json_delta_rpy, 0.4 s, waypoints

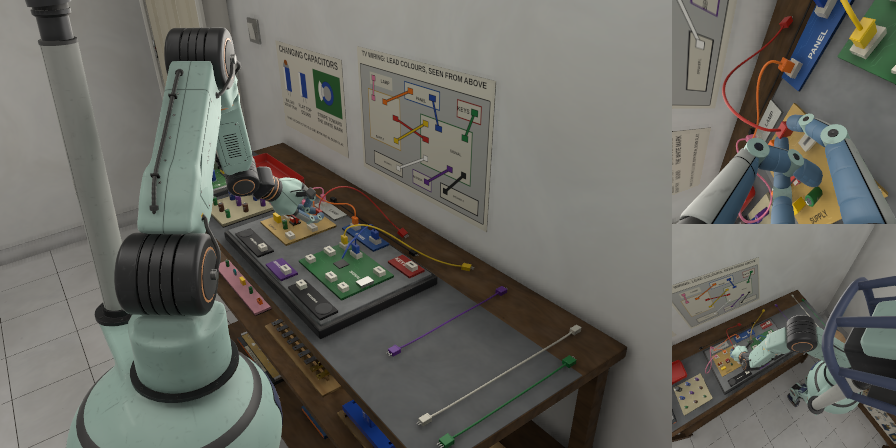R 455 408 91, 75 8 -66, -66 7 -75, 25, tips 0 29 102, 15 3 147, -15 5 150. Base. Camera -134 -715 758, 43 76 -49, 84 -53 -8

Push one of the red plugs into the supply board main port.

{"arm": {"position": {"x": 0.4, "y": 0.1, "z": 0.6}, "rotation": {"roll": 0.0, "pitch": 0.0, "yaw": -0.1}, "grip": 0.07, "thumb": {"thumb_x": 0.0, "thumb_y": -0.3, "thumb_z": -0.8}, "index": {"index_x": -11.9, "index_y": -1.5, "index_z": -4.6}, "middle": {"middle_x": 12.2, "middle_y": -1.5, "middle_z": -4.7}}, "base": {"forward": -0.1, "left": -0.1, "turn_left": 0.0}}
